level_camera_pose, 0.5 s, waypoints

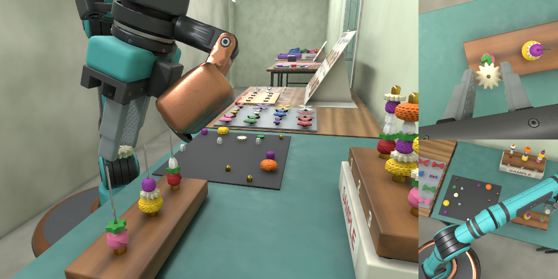R -111 112 328, -36 93 11, 30 0 95, 30. Camera 301, -1 32 95, 100 4 0
R472528332464593511530500595030

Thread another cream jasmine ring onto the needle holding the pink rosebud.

R468531331464593511531500595027
